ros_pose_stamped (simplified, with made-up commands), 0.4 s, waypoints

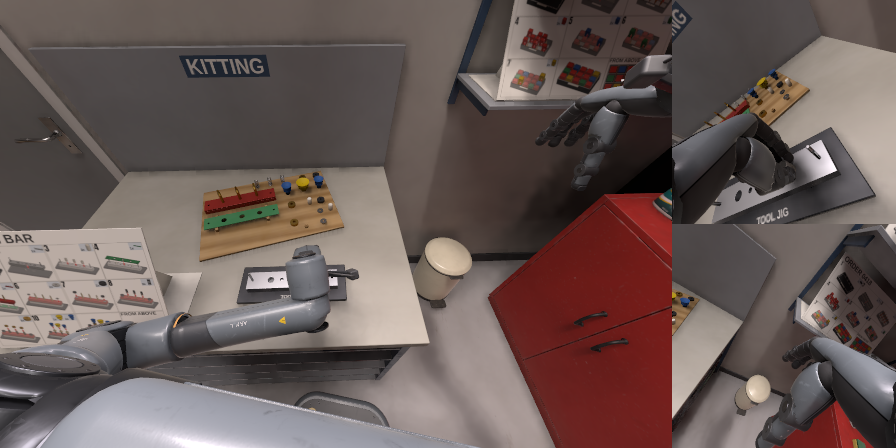R 521 -295 1266, 0 0 -100, 100 0 0, 96, tips 17 -13 122, 29 106 123, 6 107 125, -18 107 121. L 430 124 912, 0 0 -100, -93 -38 0, 7, tips 17 -34 123, 24 -57 125, 6 -59 125, -13 -42 57. Base. Head 10 50. Camera 126 13 1499, 63 11 -77, 17 -98 0
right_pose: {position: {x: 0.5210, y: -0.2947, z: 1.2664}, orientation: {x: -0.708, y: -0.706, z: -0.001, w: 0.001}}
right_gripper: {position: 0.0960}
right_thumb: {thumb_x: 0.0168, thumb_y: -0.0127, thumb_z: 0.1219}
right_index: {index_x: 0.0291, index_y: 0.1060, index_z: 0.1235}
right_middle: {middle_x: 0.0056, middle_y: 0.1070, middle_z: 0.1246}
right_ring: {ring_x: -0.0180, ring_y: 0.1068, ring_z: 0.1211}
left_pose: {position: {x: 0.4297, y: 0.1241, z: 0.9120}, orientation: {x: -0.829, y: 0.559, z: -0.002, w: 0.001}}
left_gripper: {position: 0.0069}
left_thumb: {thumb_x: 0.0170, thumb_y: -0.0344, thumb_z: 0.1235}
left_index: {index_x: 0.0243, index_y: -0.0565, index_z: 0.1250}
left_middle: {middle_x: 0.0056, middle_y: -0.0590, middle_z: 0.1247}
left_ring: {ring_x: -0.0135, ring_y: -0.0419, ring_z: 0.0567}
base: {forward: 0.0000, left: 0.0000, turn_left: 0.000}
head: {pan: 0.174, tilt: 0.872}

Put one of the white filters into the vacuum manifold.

left_pose: {position: {x: 0.4308, y: 0.1258, z: 0.9106}, orientation: {x: -0.829, y: 0.559, z: -0.003, w: 0.001}}
left_gripper: {position: 0.0000}
left_thumb: {thumb_x: 0.0177, thumb_y: -0.0449, thumb_z: 0.1205}
left_index: {index_x: 0.0242, index_y: -0.0509, index_z: 0.1232}
left_middle: {middle_x: 0.0056, middle_y: -0.0550, middle_z: 0.1227}
left_ring: {ring_x: -0.0133, ring_y: -0.0412, ring_z: 0.0573}
